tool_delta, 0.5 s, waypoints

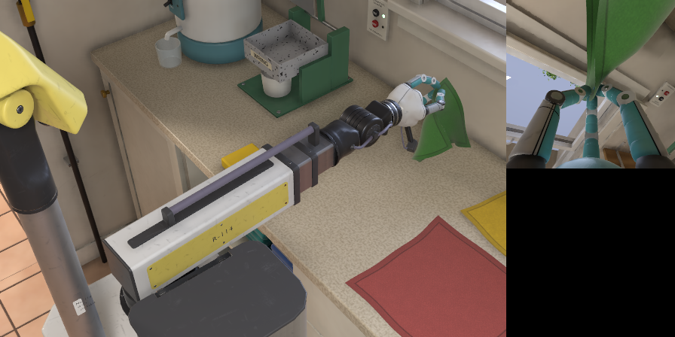R 355 954 1271, 77 15 62, -63 1 78, 5, tips 0 -8 146, 9 8 148, -9 8 147. Camera 2114, -4 67 74, 100 6 0

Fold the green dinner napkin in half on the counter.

R500500500500500500495t500505497i500497499m500498500
